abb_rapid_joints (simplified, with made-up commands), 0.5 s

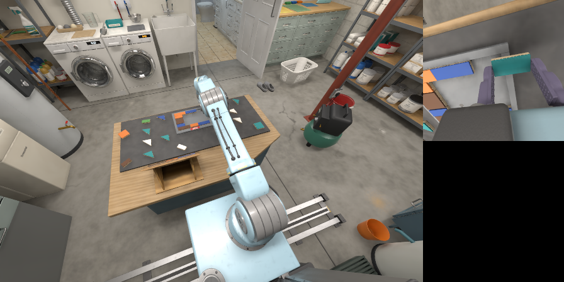R joints -1 73 -14 45 2 58 -25, 808 -42 60, 24 0 -97, -3 -100 0, 50. Torso joints 595. Base. Camera 10 161 744, 57 -19 -80, -32 -95 0
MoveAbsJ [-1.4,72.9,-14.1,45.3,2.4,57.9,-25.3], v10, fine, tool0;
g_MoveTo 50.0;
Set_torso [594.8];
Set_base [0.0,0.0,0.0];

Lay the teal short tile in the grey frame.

MoveAbsJ [-4.7,72.1,-14.1,47.3,2.5,56.4,-22.9], v80, fine, tool0;
g_MoveTo 44.1;
